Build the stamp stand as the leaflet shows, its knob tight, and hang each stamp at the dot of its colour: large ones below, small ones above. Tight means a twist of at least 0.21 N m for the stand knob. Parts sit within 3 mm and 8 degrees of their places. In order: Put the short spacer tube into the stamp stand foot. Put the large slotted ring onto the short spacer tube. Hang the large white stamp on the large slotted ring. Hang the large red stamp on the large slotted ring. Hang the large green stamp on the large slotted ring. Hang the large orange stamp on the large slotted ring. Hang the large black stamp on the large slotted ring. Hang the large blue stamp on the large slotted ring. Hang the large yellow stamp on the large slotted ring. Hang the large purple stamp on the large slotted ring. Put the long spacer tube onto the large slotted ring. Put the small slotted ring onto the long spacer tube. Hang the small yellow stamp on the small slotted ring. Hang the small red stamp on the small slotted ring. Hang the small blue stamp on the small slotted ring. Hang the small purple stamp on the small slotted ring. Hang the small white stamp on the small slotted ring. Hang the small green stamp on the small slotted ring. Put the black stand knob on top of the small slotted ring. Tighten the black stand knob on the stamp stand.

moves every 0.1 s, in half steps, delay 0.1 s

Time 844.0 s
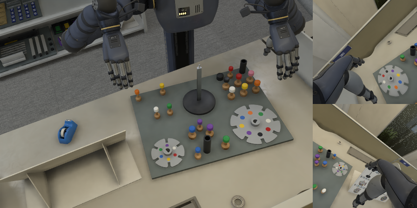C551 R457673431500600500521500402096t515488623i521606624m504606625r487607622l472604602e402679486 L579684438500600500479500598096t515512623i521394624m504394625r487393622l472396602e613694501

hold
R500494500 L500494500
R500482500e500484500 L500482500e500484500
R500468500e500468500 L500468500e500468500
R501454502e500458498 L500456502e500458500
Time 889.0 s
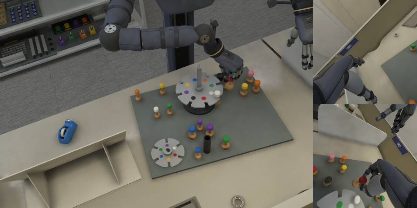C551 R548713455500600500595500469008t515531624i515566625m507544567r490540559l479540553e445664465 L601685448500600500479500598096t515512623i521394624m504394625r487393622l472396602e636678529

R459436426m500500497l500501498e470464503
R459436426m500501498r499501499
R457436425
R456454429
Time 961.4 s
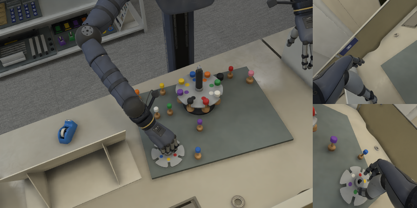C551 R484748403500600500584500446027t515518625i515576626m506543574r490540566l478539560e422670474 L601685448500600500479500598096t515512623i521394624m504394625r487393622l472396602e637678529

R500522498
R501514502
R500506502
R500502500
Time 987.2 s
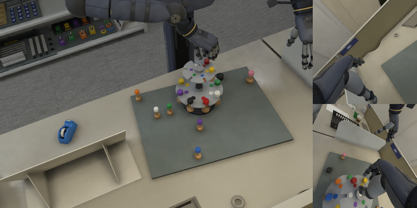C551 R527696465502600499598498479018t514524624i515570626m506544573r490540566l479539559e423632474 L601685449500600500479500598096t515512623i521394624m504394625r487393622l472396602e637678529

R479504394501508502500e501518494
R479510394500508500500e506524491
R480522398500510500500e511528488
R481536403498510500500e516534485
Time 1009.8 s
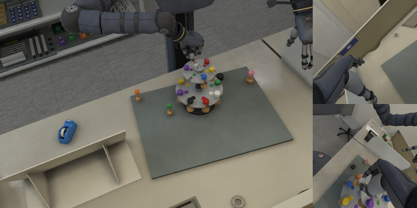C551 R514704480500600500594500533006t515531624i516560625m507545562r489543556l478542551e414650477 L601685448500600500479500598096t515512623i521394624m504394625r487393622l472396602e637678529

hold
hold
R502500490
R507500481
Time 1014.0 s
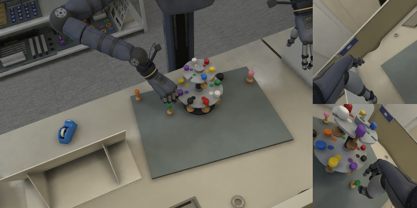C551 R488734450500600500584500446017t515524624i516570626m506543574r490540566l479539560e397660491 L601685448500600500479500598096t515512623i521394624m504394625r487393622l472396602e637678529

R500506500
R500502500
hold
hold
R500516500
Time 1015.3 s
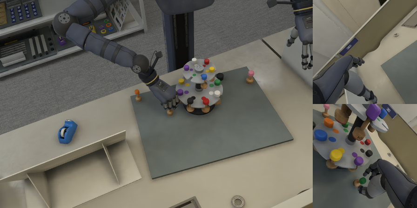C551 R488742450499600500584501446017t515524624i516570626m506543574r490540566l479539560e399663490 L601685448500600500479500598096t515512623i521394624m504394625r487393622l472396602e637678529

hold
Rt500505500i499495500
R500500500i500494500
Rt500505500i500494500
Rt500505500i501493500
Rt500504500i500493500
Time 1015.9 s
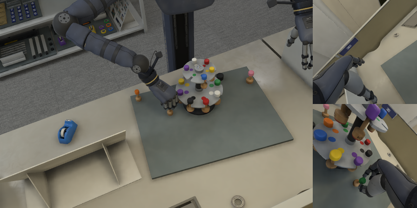C551 R488742450499600500584501445010t515528624i515564626m506543574r490540566l479539560e399663490 L601685448500600500479500598096t515512623i521394624m504394625r487393622l472396602e637678529

Rt500502500i500497500
Rt501505498i501493497r500500499
Rt501511497i502488496m500500497r500500497l500500498
R500498500t501516495i502485494l501500497
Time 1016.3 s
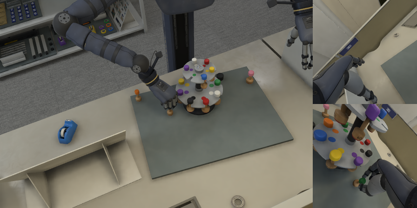C551 R488742450499600500584501446007t515530625i516561626m506543574r490540566l479539559e399663490 L601685448500600500479500598096t515512623i521394624m504394625r487393622l472396602e637678529

R499480496i502487495m500500497r500500497
R500456490498504500500i502486495m500500497r500500497l501501497
R503436480500510500500m500500497r500500497
R505422470500514500500m500500497r500500497l500500498e503468495
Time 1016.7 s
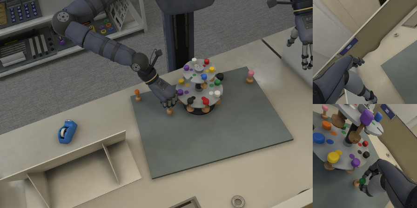C551 R488736448500600500583500444006t514531624i516560625m506543569r490540562l479540556e398660490 L601685448500600500479500598096t515512623i521394624m504394625r487393622l472396602e637678529

R519414472500516500500m500500497r500501497l500500498e507462487
R533412483500518500500
R546418499500518500500t502515495m500500497r500501498l500501498
R555424510500516500500
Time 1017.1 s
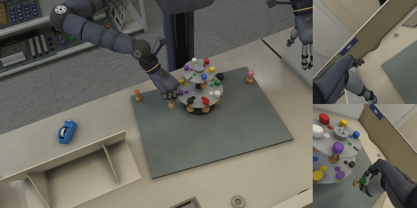C551 R492720443500600500576500435006t514531624i516560625m506544566r490541559l479540553e400655488 L601685448500600500479500598096t515512623i521394624m504394625r487393622l472396602e637678529

R557438518500514500500t502515496m500501497r500501498l500501498
R550452521500512500500
R538470520500508500500
R525486516r499501499l500501499
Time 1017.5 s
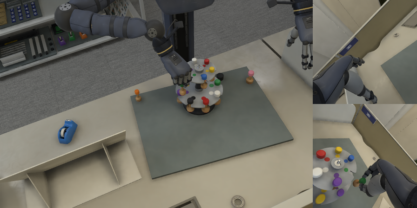C551 R504706447500600500568500427006t514531624i516560625m507545563r490542557l478541551e408650481 L601685448500600500479500598096t515512623i521394624m504394625r487393622l472396602e637678529

R514496512
R506500508
hold
hold
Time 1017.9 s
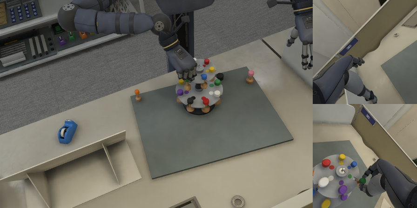C551 R508704449500600500567500426006t514531624i515560625m507545563r490542556l478542550e411650479 L601685448500600500479500598096t515512623i521394624m504394625r487393622l472396602e637678529

hold
R503498503501500502500
R507498506e514486493
R512498511e512492493
R515500516e512496493
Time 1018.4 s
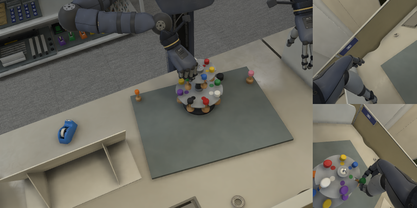C551 R509704450499600501567501426006t514531624i516560625m507545563r490542556l478542550e413648478 L601685448500600500479500598096t515512623i521394624m504394625r487393622l472396602e637678529

R514502518e510500492
R513502516
R508504508t503515495r500501500
R503508505
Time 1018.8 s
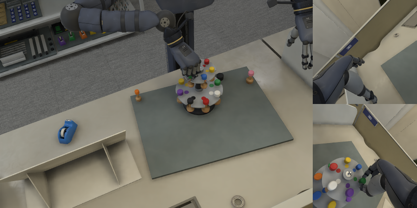C551 R512704453499600501567501426006t514531624i515560625m507545563r490542556l478542550e415648476 L601685448500600500479500598096t515512623i521394624m504394625r487393622l472396602e637677529

hold
hold
hold
Rt501507498i501493498
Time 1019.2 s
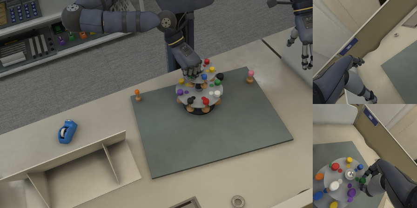C551 R512705454499600501567501426006t515531624i515560625m507545563r490543556l478542550e415649476 L601685448500600500479500598096t515512623i521394624m504394625r487393622l472396602e637677529

Rt499500500i500499500
Rt500499500i500501500
Rt500498500i500503500
Rt501497500i500504500
Rt501494500i500508500m500500502r500499502l500499501
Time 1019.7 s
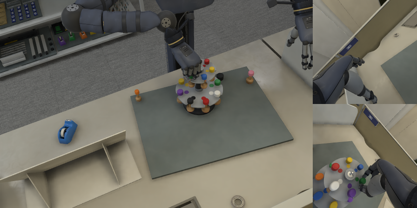C551 R512705454499600501567501426010t515528624i515563626m507545563r490543556l478542550e415649476 L601685448500600500479500598096t515512623i521394624m504394625r487393622l472396602e637677529

Rt500496500i499506500m500497504r500497504l501498505
Rm500499507r500499505l500499504
Ri500501500m500500506r500499503l501498504
Rm500500503r500500502l501499504
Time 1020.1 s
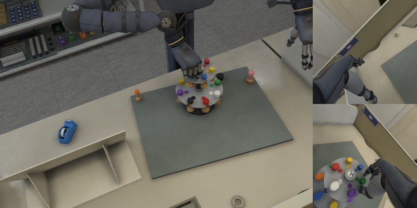C551 R512705454499600501567501426017t515524624i515570626m507542567r490541560l478540554e415649476 L601685448500600500479500598096t515512623i521394624m504394625r487393622l472396602e637677529

R500488500m500500502r500500502l501499504
R500470500m500500502r500500502
R513458516500496500500m500500502r500500502
R535460542500488500500m500500502r500500502l500500501
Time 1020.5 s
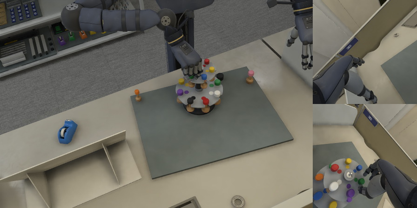C551 R512701454499600501567501426017t515524624i515570626m507543572r490541563l479539559e415646476 L601685448500600500479500598096t515512623i521394624m504394625r487393622l472396602e637677529

R552470564500482500500m500500502r500500502
R562480575500480500500e556478475
R565490578500480500500m500501501r500499501e564478473
R565498580500478500500r500499501
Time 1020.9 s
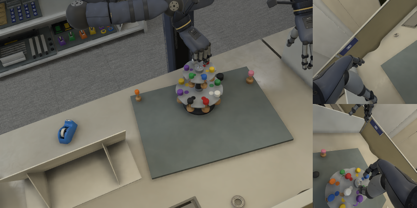C551 R522695466499600500575501434017t515524624i515570626m507543573r490541565l478539559e423643472 L601685448500600500479500598096t515512623i521394624m504394625r487393622l472396602e637678529

R563512580500476500500
R560532575502476499500
R552556563502474499500
R540576547500474498500
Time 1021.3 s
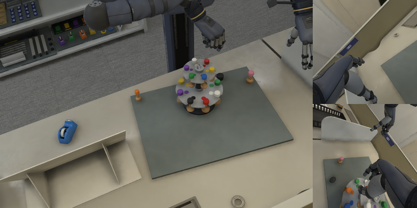C551 R538699485499600501587501451018t515524624i515570626m507544574r490540566l478539559e443646465 L601685448500600500479500598096t515512623i521394624m504394625r487393622l472396602e637678529

R526590535500476498500e533558490
R518596525500478498500e523562498
R516600520499478498500e516564500
R514602518499480498500
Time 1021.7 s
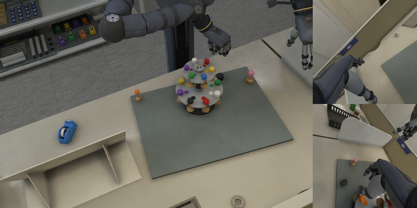C551 R543717491499600501594501465018t515524624i515570626m507544574r490540566l478539559e448655464 L601685448500600500479500598096t515512623i521394624m504394625r487393622l472396602e637678529

R512596517500482500500
R511588515500484500500
R506570510500488498500
R503548505500494498500
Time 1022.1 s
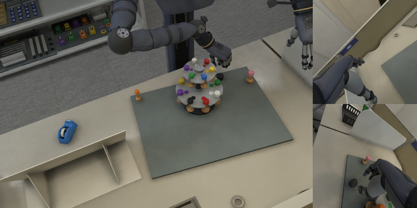C551 R546738495499600500598501479018t515524624i515570626m507544574r490540566l478539559e452669465 L601685448500600500479500598096t515512623i521394624m504394625r487393622l472396602e637678529

R500528502
R500514500
R500506500
R500502500
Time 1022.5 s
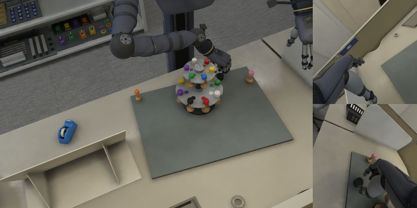C551 R546746496500600500598500482018t515524624i515570626m507544574r490540566l478539559e452675466 L601685448500600500479500598096t515512623i521394624m504394625r487393622l472396602e637678529

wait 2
Rt500499500i500502500m499500501
Rt500492502i501510502m499501512
Rt500479502i502522501m498513534
Rt500470500i505526500m498543547
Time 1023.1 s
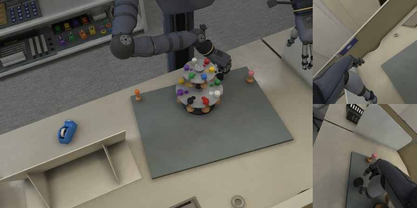C551 R546746496500600500598500482022t515522625i516574626m506543577r490540566l478539559e452675467 L601685448500600500479500598096t515512623i521394624m504394625r487393622l472396602e637678529

R500500500t500473497i506523497m499557536
Ri506514497m502543515
Rm502525502
hold
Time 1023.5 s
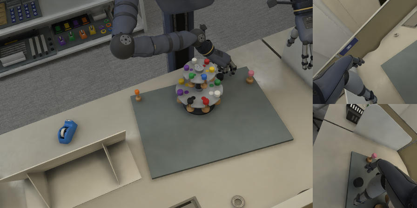C551 R546746496500600500598500482094t515490624i522602626m505596626r490540566l478539559e452675467 L601685448500600500479500598096t515512623i521394624m504394625r487393622l472396602e637678529

hold
R500514500t500508502i500491501m500489500
R498530501498498501500t500511502i500488501e505512503
R498530501t500515501i500488500m500489499
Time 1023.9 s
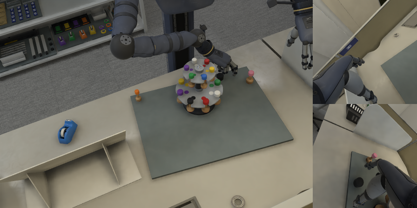C551 R547747496500600500598500482096t515490624i523602625m506603626r490540566l478539559e452676467 L601685448500600500479500598096t515512623i521394624m504394625r487393622l472396602e637678529

R500522500500500500500i500490500m500489500
R500514500t500508499i500489500m500488500
R500508500t500510500i500489500m500488500
R500504500t500511500i500490500m500493500
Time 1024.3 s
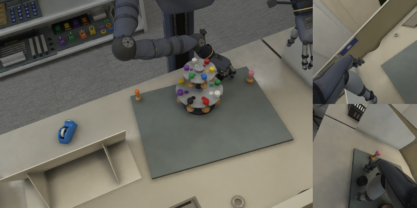C551 R546752496500600500598500482063t515506624i523584626m506584626r490540566l478539559e453679468 L601685448500600500479500598096t515512623i521394624m504394625r487393622l472396602e637678529

R500502500t500510500i500496500m500495500
Rt500503500i500497500m501496500
Rt500502500
Rt500502499i500496499m500498499
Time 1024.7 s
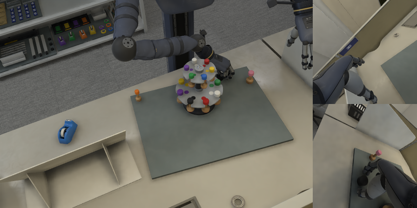C551 R546753496500600500598500482046t515516625i523577626m506577625r490540566l478539559e453679468 L601685448500600500479500598096t515512623i521394624m504394625r487393622l472396602e637678529

Rt500504500i500494500m500495500
Rt500504500m500495500
Rt500504500i500496500m500496500
Rt500504500i500494500m500495500
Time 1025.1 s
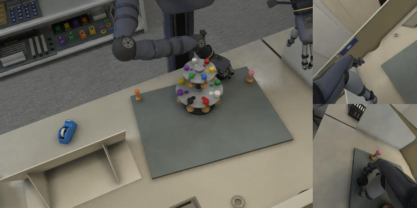C551 R546753496500600500598500482037t515520624i523571626m506572625r490540566l478539559e453679468 L601685448500600500479500598096t515512623i521394624m504394625r487393622l472396602e637678529

Rt500504500m500495500
Rt500504500i500495500m500495500
Rt500504500i500494500m500495500
Rt500499500i500494500m500495500
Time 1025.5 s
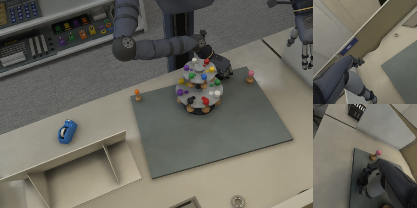C551 R546753496500600500598500482028t515524624i523566626m506567625r490540566l478539559e453679468 L601685448500600500479500598096t515512623i521394624m504394625r487393622l472396602e637678529

Rt500504499i500498499m500498499
Rt501513497i499496498m500496498r500501498l501501498
Rt502522494i499494497m499494497r500500497
R500496500t502521494i499491497m499492497r500500497l501500497
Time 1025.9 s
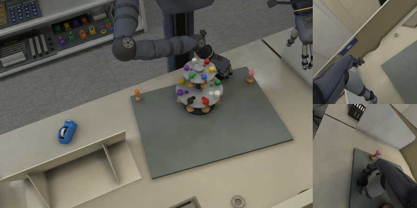C551 R546753496500600500598500482025t515524624i524564625m507565625r490540565l479539559e453679468 L601685448500600500479500598096t515512623i521394624m504394625r487393622l472396602e637678529

R498480500500496500500i499490497m499491496r500500497l500500498
R498462500500488500500i499489497m500490496r500500497l500500498
R497452495500478500500r500500497l500500498
R497450495500468500500i498490497r500500497l501501498
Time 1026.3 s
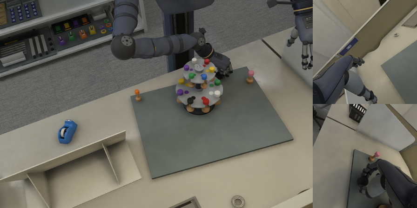C551 R546747496500600500599500488023t515526624i524564625m506565625r490540561l479540555e452671466 L601685448500600500479500598096t515512623i521394624m504394625r487393622l472396602e637678529

R495450495500464500500e514402485
R495450497502464500500r500501497l500501498e519392488
R495450495502464500500
R496450493500464500500
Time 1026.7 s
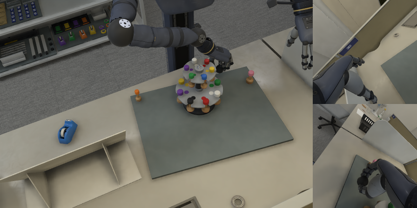C551 R545736494500600500599500515023t515526624i524564625m506565625r490541558l479541553e456649463 L601685448500600500479500598096t515512623i521394624m504394625r487393622l472396602e637678529

R496452493500466500500r500501499l500501498e522408512
R498454493500468502500e495464505
R497454495500466500500e469508499
R493452494502464500500r499501499e468530496
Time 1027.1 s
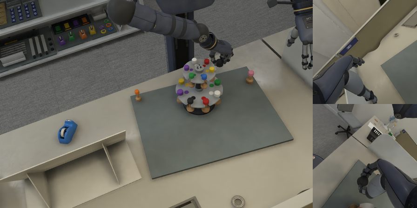C551 R544726493500600499592501540023t515526624i524564625m506565625r490542557l478542551e455638465 L601685448500600500479500598096t515512623i521394624m504394625r487393622l472396602e637678529

R493450494502462500500e476532496
R495448495502462500500e484518498
R495452497500464500500
R497450495500464500500
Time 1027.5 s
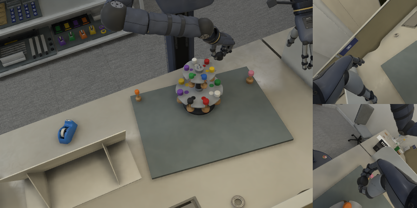C551 R543715491500600500577500564023t515526624i524564625m506565625r490542556l478542551e451643464 L601685448500600500479500598096t515512623i521394624m504394625r487393622l472396602e637678529

R496450493500462500500
R495452495500462502500
R495452495501464502500
R495452495502464500500e518486500
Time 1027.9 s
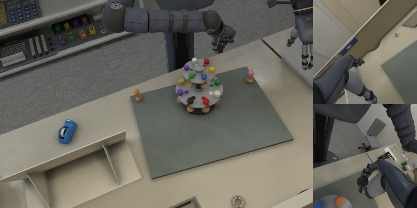C551 R542705490500600499559500581023t515526624i524564625m506565625r490542556l478542551e453644464 L601685448500600500479500598096t515512623i521394624m504394625r487393622l472396602e637678529

R490458489500464500500e520486501
R487464484500464500500
R483474479500464502500
R480482472500464502500
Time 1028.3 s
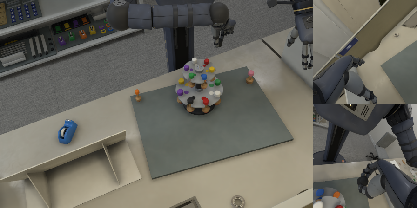C551 R540695488501600500531500595023t515526624i524564625m506565625r490542556l478542551e458642464 L601685448500600500479500598096t515512623i521394624m504394625r487393622l472396602e637678529

R477488468500464500500
R472494464500464500500e508500500
R468500461500464502500e510496500
R468500461500464502500
